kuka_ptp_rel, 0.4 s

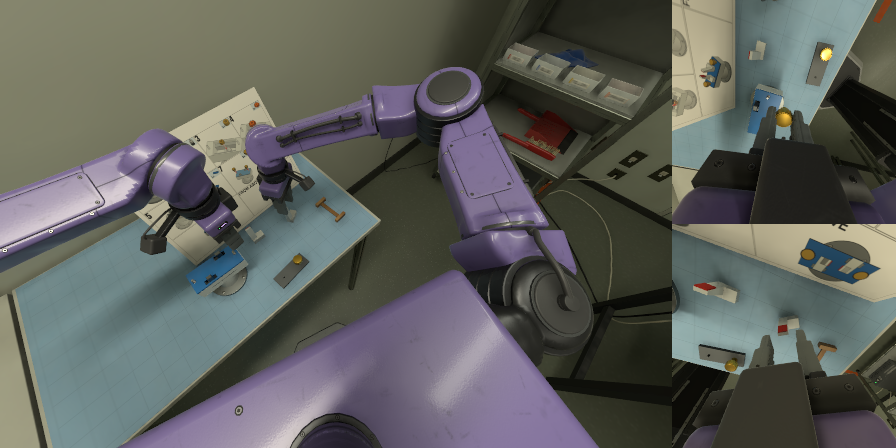R joints 104 23 65 91 -52 -84 36, 514 -66 85, 0 0 -100, 77 -64 0, 34. L joints 105 37 84 117 69 106 160, 404 72 190, 0 -1 -100, -91 -41 0, 23. Torso joints 730. Camera 110 -29 627, 45 -22 -87, -44 -90 0

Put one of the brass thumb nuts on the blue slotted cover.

R: PTP_REL {A1 -0.10, A2 -0.07, A3 0.02, A4 -0.07, A5 -0.07, A6 0.01, A7 0.02}
L: PTP_REL {A1 -17.37, A2 1.91, A3 11.19, A4 -0.49, A5 -16.80, A6 9.15, A7 10.25}
L: GRIP(0.0)
